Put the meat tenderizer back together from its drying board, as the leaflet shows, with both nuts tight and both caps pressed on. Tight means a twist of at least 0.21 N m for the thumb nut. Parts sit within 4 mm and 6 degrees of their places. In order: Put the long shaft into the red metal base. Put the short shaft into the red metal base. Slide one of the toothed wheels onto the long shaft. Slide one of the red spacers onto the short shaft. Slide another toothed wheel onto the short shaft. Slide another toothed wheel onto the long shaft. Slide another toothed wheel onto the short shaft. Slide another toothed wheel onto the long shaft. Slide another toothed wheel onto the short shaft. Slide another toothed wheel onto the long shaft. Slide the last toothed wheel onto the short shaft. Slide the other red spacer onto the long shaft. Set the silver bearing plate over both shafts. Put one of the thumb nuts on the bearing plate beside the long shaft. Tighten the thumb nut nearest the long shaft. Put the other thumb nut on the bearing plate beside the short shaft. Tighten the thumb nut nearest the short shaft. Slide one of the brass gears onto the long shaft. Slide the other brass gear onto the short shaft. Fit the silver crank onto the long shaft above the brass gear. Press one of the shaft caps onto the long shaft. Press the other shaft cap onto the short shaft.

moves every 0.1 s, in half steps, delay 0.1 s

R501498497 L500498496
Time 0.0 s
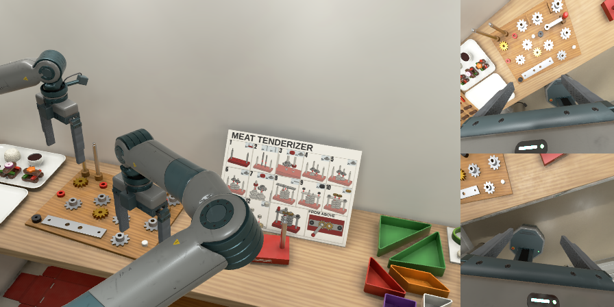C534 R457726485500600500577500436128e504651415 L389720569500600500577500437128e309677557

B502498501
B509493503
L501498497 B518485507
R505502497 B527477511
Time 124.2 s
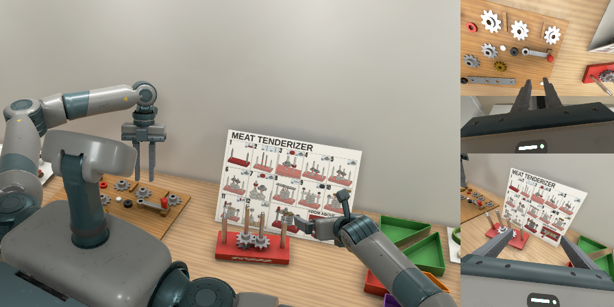C534 R570737523486555583599500516128e601693385 L440754583499594466600499495031e363694570

L383542544
L387538543501498502500
L393538543
L404536542501498502500e458508482
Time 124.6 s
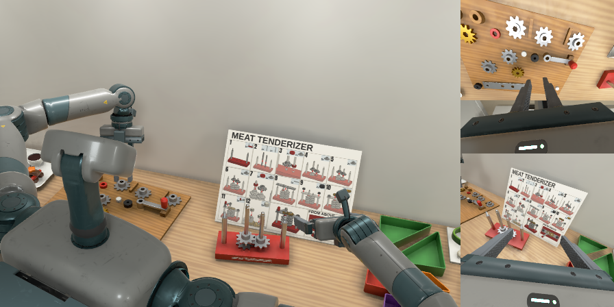C534 R569737523486555583599500516128e601693385 L421761590500594466600499496031e351698566

Re501500504 L415540537
L428544532
L444546523502498499500
L459552515
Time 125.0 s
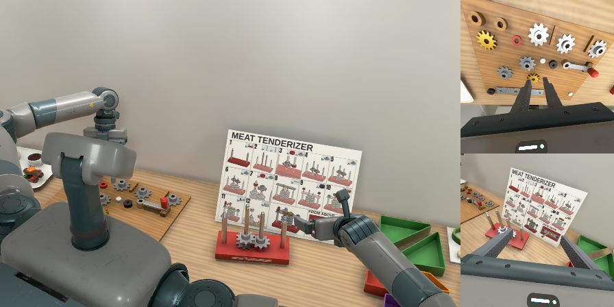C534 R570737523486555583599500516128e601694385 L408767596500594466600499497031e345699563

L473552509
L486548504
L494540500
L498532499
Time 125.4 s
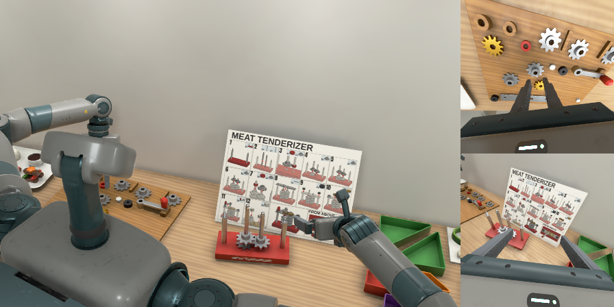C534 R569737523486555583599500516128e601693385 L402776598500594466600499498031e343702562

L499522498
L500514500
hold
hold
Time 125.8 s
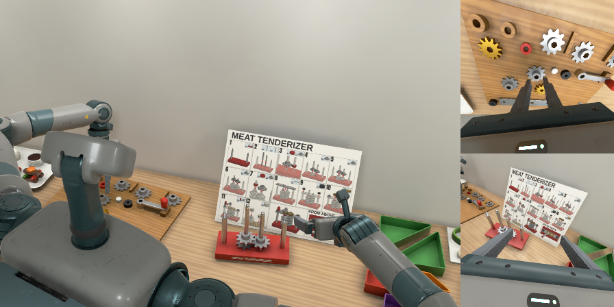C534 R569737523486555583599500516128e601693385 L402780598500594466600499498031e343703562

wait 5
L501498496
hold
hold
hold
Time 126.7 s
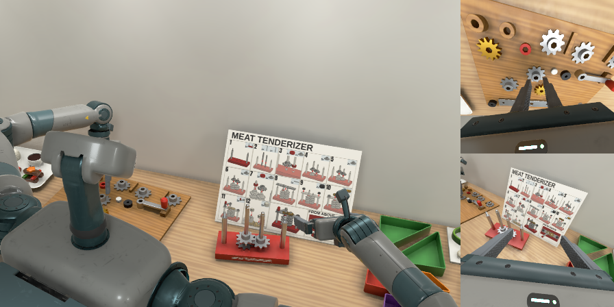C534 R569737523486555583599500516128e601693385 L402781598500594466600499498031e343704562

hold
L499500498500500500509
L501504498
L501508498
L499514498
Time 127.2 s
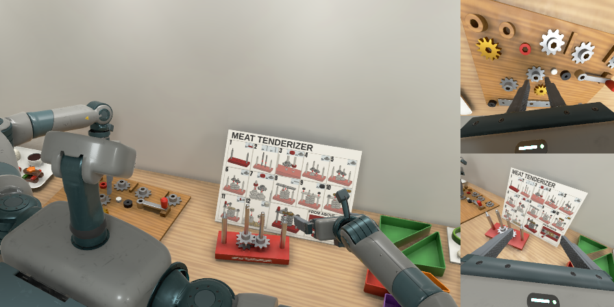C534 R569737523486555583599500516128e601693385 L403781598500594466600499498040e343704562

L498520499
L496524499
L496522499
L498518499
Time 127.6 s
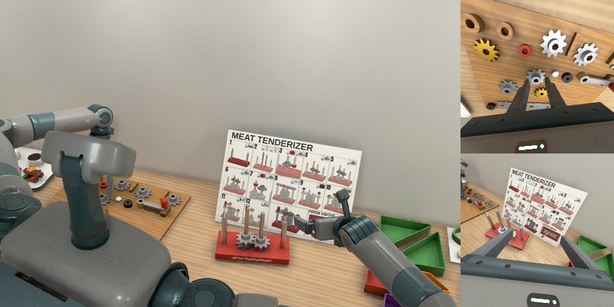C534 R569737523486555583599500516128e601693385 L402784598500594466600499498040e344705562

L498514499
L499510498
hold
L499502498
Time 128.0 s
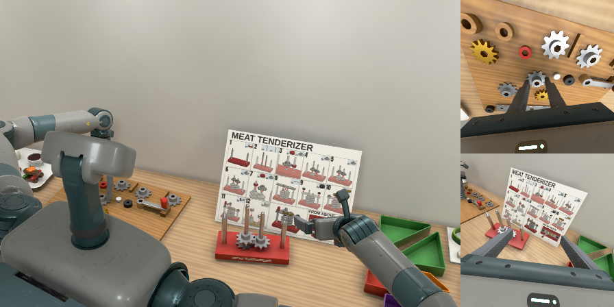C534 R569737523486555583599500516128e601693385 L402787598500594466600499498040e344706562

hold
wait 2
L499498498500500500460
hold
hold
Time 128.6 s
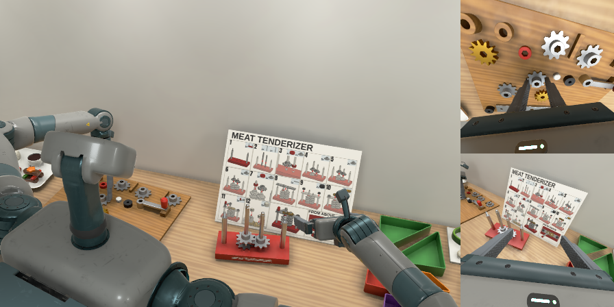C534 R569737523486555583599500516128e601693385 L402787598500594466600499498035e344706562

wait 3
L499496498
L499492498
L499484496
L499476496
L499464498
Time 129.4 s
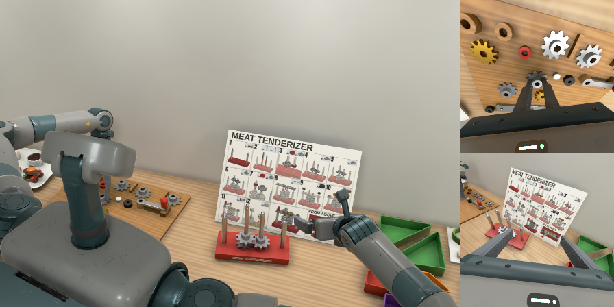C534 R569737523486555583599500516128e601693385 L402787598500594466600499498025e344706562

L499452498
L502438499
L503426497
L514418492
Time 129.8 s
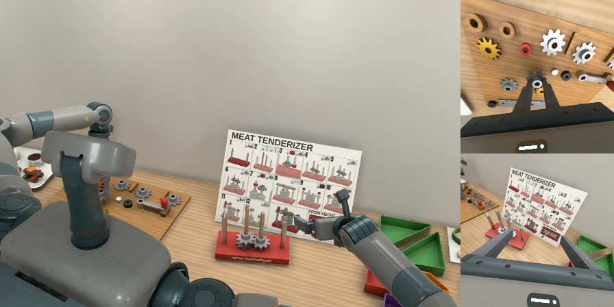C534 R569737523486555583599500516128e601693385 L402780598500594466600499498025e343704562

L529416486
L548422477500502500500
L565432470
L581442464
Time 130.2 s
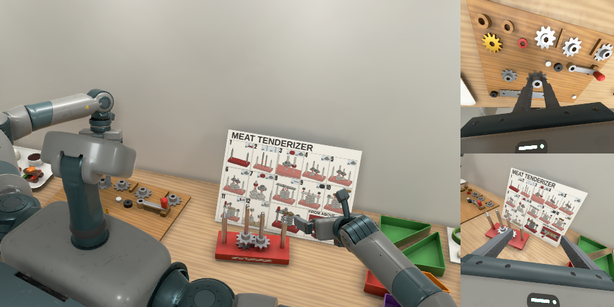C534 R569737523486555583599500516128e601693385 L406768597500594467600499498025e344700562

L597450460498502501500
L608452456498504501500e570478529
L613452451
L617450450500504500500
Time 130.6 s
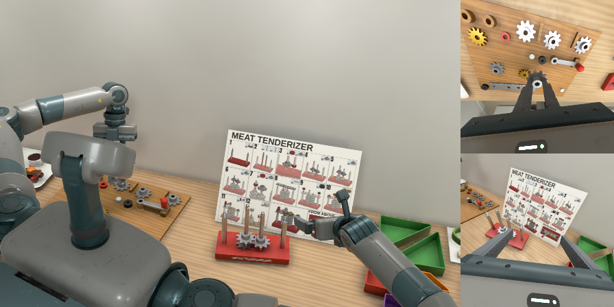C534 R569737523486555583599500516128e601693385 L420760591499594466600500497025e351697566

L617452450
L615452451
L611454452499502498500
L611452452e592476519
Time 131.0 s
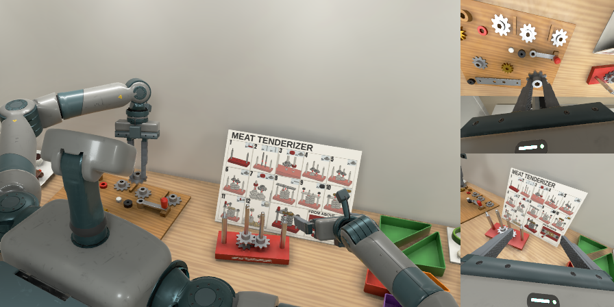C534 R570737523486555583599500516128e601693385 L438752584498594466600500495025e364694570

L613452451499504498500
L615452451
L615456449500504500500
L612458447
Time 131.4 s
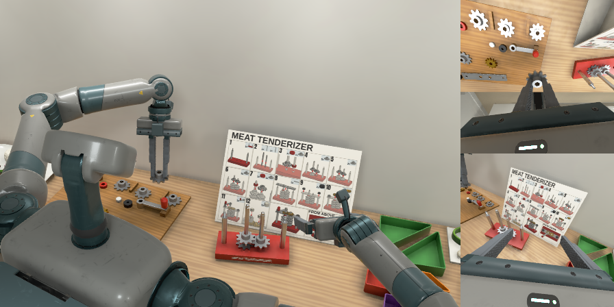C534 R570737523486555583599500516128e601693385 L456745577498594466600500493025e378690573

L611458443500502500500
L611458443e607472496
L612458445499502498500
L609460450
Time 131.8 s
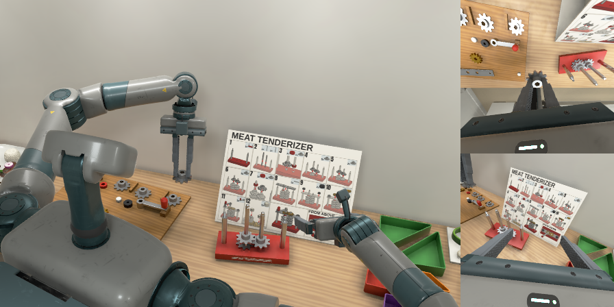C534 R570737523486555583599500516128e601693385 L474739569497594466600500492025e394686573

L606464455500502500500
L602468454
L599476453502502499500
L599482451
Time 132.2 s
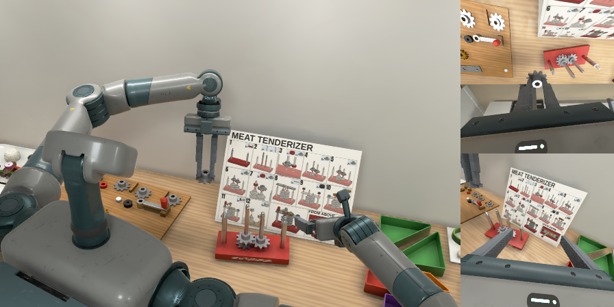C534 R570737523486555583599500516128e601693385 L492733561496594466600501491025e411682571

L597488451
L597492451499500498500
L596496456e597492462
L594498458
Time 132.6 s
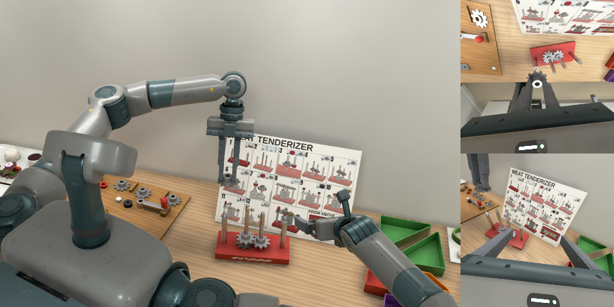C534 R570737523486555583599500516128e601693385 L507731554496594466600501490025e427681567

L592502463
L580506466
L568514469
L553522475
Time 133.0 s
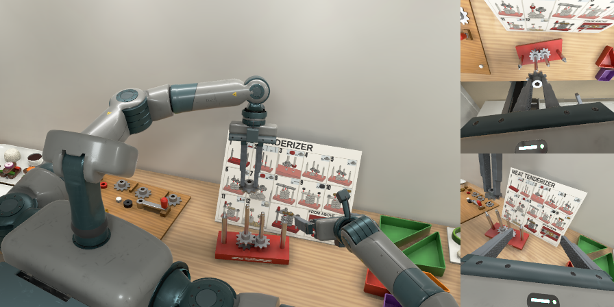C534 R570737523486555583599500516128e601693385 L522731548496594466599501490025e442680560

L540530481
L524540487
L511548495
L504550499
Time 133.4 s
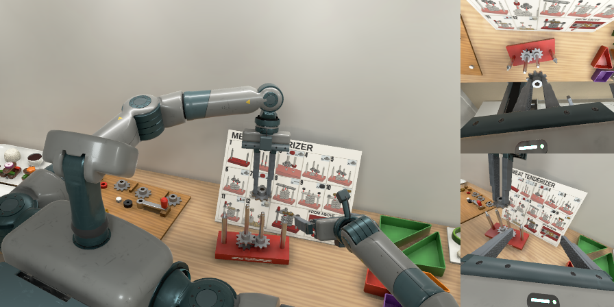C534 R570737523486555583599500516128e601693385 L530736545496594466600500490025e449682556

L500546500
L499540498
L499532496
L499524496
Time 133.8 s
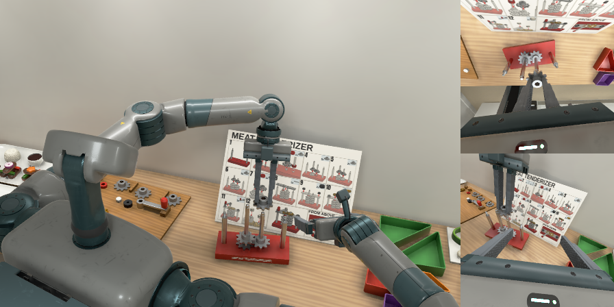C534 R570737523486555583599500516128e601693385 L531744545497594466600500490025e449687556

L497516497
hold
L496502499
hold
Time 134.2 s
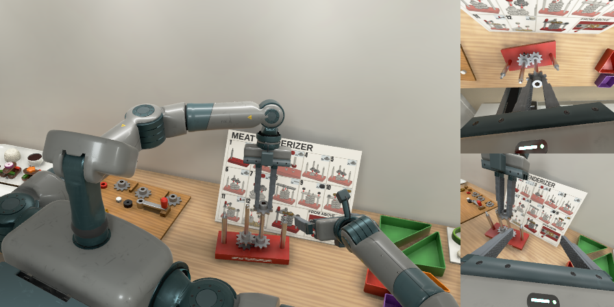C534 R570737523486555583599500516128e601693385 L531747544497594466600500490025e449689557

hold
hold
hold
L494498500
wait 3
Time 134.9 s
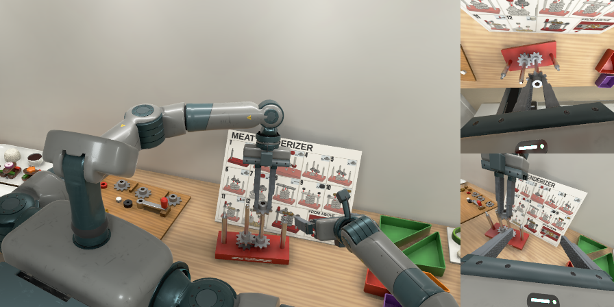C534 R570737523486555583599500516128e601693385 L531747545497594466600500490025e449689557

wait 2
L498500499
L498502501
L498504501
L499506502
L498508501
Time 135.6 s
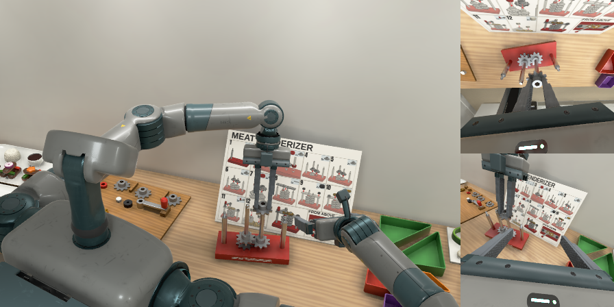C534 R570737523486555583599500516128e601693385 L531748545497594466600500490025e449689557

L498510501
L498510501
L498510501
L498512501
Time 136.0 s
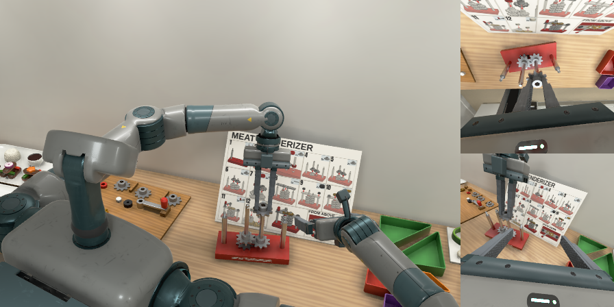C534 R570737523486555583599500516128e601693385 L531750545497594466600500490025e449690557

L496512499
L496514499
L495514497
L495514497
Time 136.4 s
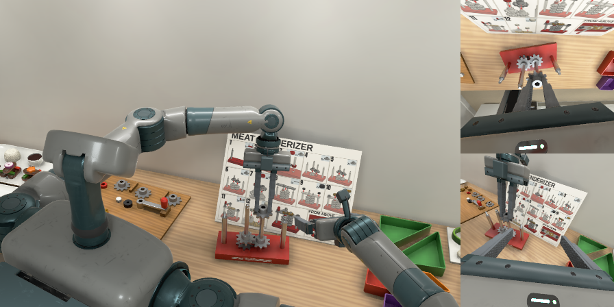C534 R570737523486555583599500516128e601693385 L531752545497594466600500490025e449691557

L496512499
L496510501
L496506501
L496504499
